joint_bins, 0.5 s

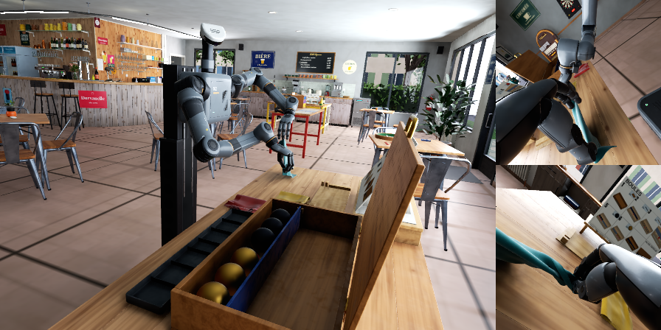R joints 27 24 -65 111 -7 -85 75, 488 24 83, 11 0 -99, 99 1 11, 0, tips 17 45 121, 24 57 125, 6 55 124, -13 51 121. L joints 66 107 -96 118 -29 48 80, 399 247 203, 1 -15 -99, -11 98 -15, 76, tips 19 3 120, 28 -90 124, 6 -90 124, -16 -90 121. Torso joints 681. Base. Camera 848 -1445 495, -34 90 -26, 93 37 6

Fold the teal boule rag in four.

144 127 132 147 123 114 112 0 128 128 128 128 128 128 128 128 128 128 128 128 134 129 138 110 151 151 125 217 126 127 127 128 128 128 128 128 128 128 128 128 128 128 128 128
